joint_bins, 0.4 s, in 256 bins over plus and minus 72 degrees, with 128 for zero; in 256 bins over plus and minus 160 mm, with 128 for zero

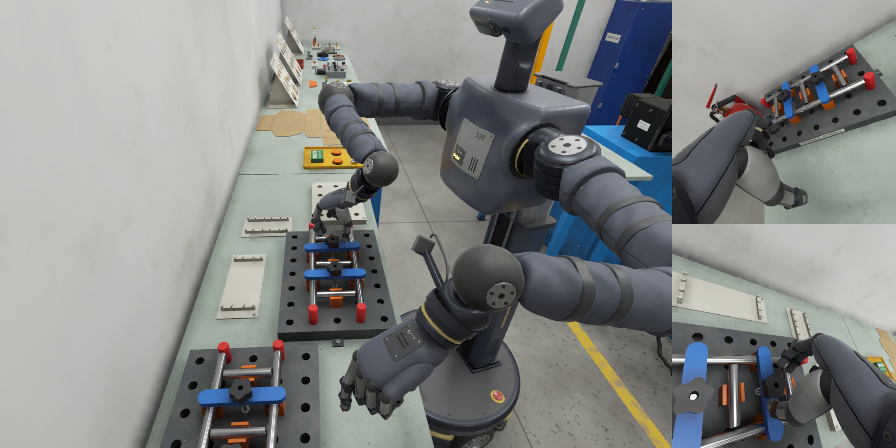R joints 96 2 -99 97 71 -109 140, 481 21 970, 0 0 -100, 67 -74 0, 44, tips 14 18 124, 24 76 125, 6 77 125, -10 40 65, -22 40 58. L joints 70 79 -60 96 77 -65 18, 552 466 1032, 0 0 -100, -100 -1 0, 54, tips 15 0 124, 15 -94 126, 6 -43 74, -10 -40 66, -22 -39 59. Torso joints 687. Base. Camera 698 717 1504, -25 -78 -57, -95 30 1

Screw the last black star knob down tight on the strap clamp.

160 127 122 135 156 140 126 234 128 111 128 127 145 129 128 146 128 128 128 129 128 128 128 128 128 128 128 128 128 128 144 128 128 128 128 128 128 128 128 128 128 128 128 128 128 128 128 128 128 128
